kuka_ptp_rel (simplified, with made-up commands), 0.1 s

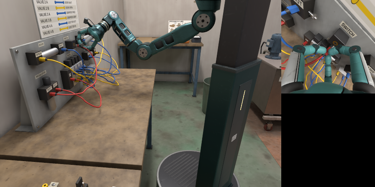R joints -31 55 84 63 -101 73, 537 457 1093, 39 72 -57, 88 -47 1, 11, tips 0 -15 137, 9 5 134, -14 8 137. Torso joints 586. Base. Camera -510 860 1290, 71 -56 -42, -62 -78 -2

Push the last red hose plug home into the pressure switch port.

PTP_REL {A1 0.03, A2 0.48, A3 -0.75, A4 0.37, A5 -0.34, A6 -0.09}
GRIP(0.0)
